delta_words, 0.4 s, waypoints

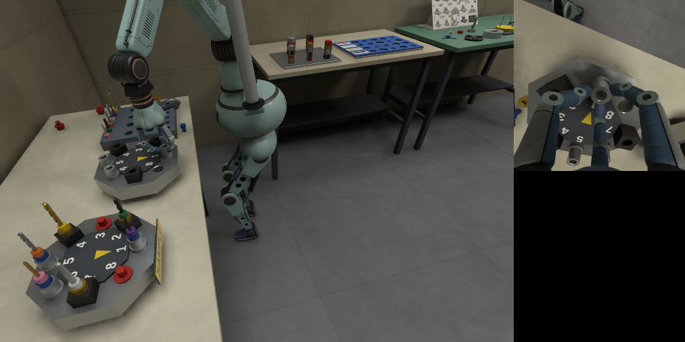R -328 475 720, 6 100 3, 7 3 -100, 26, tips 0 -21 147, 23 13 147, -13 9 145. Base. Camera 1437, -3 63 77, 100 5 0

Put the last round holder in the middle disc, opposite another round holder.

R left 41 up 34 away 37 tipnear 1 ccw 4 tipleft 1 open 24t500488500i506503500m485508500 B500500500
